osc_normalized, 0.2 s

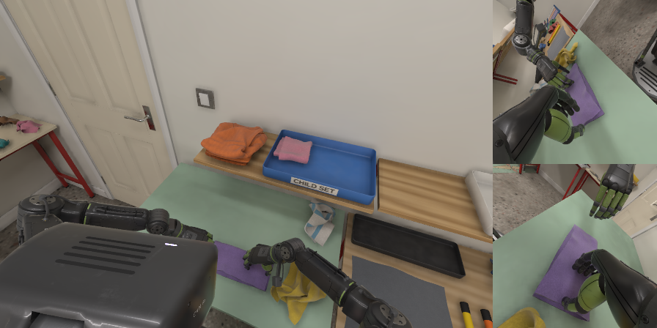R 422 -26 23, 0 0 -100, 0 100 0, 58, tips 15 10 124, 21 84 125, 4 83 125, -12 84 121, -27 86 110. L 380 187 90, 26 3 -96, -9 100 1, 26, tips 15 -27 125, 21 -67 125, 4 -68 125, -13 -67 122, -28 -70 109. Base. Camera 28 -136 923, 69 28 -67, 37 -93 0

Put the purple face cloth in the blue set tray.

[0.000, -0.003, -0.043, 0.018, 0.002, 0.000, -0.21, 0.000, 0.000, 0.000, 0.000, 0.000, 0.000, 0.000, 0.000, 0.000, 0.000, 0.000, 0.000, 0.000, 0.000, 0.000, 0.000, 0.000, 0.000, 0.000, 0.000, 0.000, 0.46, 0.000, 0.000, 0.000, 0.000, 0.000, 0.000, 0.000, 0.000, 0.000, 0.000, 0.000, 0.000, 0.000, 0.000, 0.000, 0.000, 0.000, 0.000]
